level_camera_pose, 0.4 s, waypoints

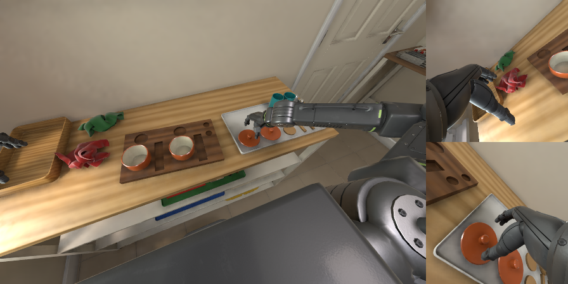R 170 481 400, 0 100 0, -35 0 94, 70, tips 12 -2 105, 20 80 106, 5 82 105, -8 34 55, -18 33 50. L -477 301 158, 0 100 0, 34 0 -94, 81, tips 13 10 103, 18 -89 104, 3 -90 105, -11 -90 102, -24 -88 86. Base. Head -20 55. Camera 1412, 0 82 57, 100 0 0
R543620350500600500465500594070t500500500i500500500m500500500r500500500l500500500 L381575289500600500534500406081t500500500i500500500m500500500r500500500l500500500 B500500500 E500500

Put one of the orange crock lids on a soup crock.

R543630350500600500466500594043t500514500i500489500m500487500 E501500
